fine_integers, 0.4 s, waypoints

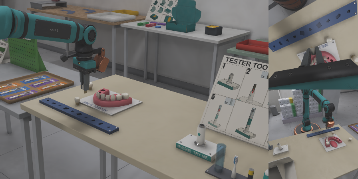R 673 265 910, 0 0 -100, -9 100 0, 16. Camera 93 -993 1404, 52 78 -34, 84 -54 2
67330,26471,90995,1425,-31333,35,1641

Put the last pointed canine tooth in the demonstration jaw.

73021,30708,91236,8998,-30076,-4,1267
